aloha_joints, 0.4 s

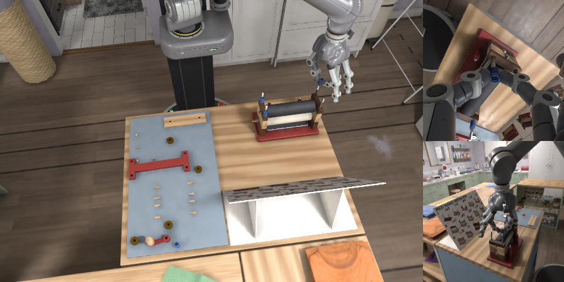R joints -17 34 46 93 -48 75 19, 423 441 225, 1 0 -100, 87 50 1, 9, tips 0 -16 175, 30 95 176, 0 16 177, -30 94 176. Torso joints 806. Base. Camera 1158 -5 1055, -54 4 -84, 13 99 -4
[-0.302, 0.586, 0.801, 1.628, -0.832, 1.318, 0.334, 0.06, 0.000, -0.016, 0.175, 0.030, 0.095, 0.176, 0.000, 0.016, 0.177, -0.030, 0.094, 0.176, 0.806, 0.000, 0.000, 0.000]

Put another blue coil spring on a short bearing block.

[-0.302, 0.582, 0.797, 1.654, -0.835, 1.276, 0.363, 0.00, 0.000, -0.007, 0.171, 0.030, 0.095, 0.176, 0.000, 0.000, 0.171, -0.030, 0.094, 0.176, 0.806, 0.000, 0.000, 0.000]
